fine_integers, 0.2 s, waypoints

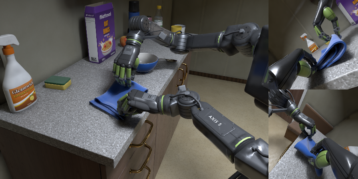R 460 -342 75, 3 2 -100, 72 69 4, 12, tips 15 32 124, 21 58 126, 4 60 125, -13 60 123, -29 61 110. L 521 -227 30, 50 -41 -76, -59 48 -64, 0, tips 16 -40 123, 24 -54 125, 6 -54 124, -10 -43 56, -22 -42 51. Camera 709 340 453, -32 -81 -49, -93 36 0
46006,-34214,7525,12301,28627,452,1165,1478,3237,12420,2113,5832,12587,399,5972,12540,-1299,6030,12282,-2860,6105,10989,52115,-22742,2998,-11579,24464,-8967,0,1554,-3956,12338,2367,-5406,12496,567,-5375,12403,-994,-4294,5587,-2186,-4220,5073

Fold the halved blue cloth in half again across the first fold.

45445,-34744,11839,14082,27770,577,2760,1480,2179,12420,2108,7431,12342,399,6953,12484,-1197,6720,12129,-2770,7044,10947,52109,-22719,2990,-11582,24463,-8963,0,1647,-4847,12037,2253,-4898,12310,637,-5209,12307,-1006,-4319,5582,-2148,-4222,5062
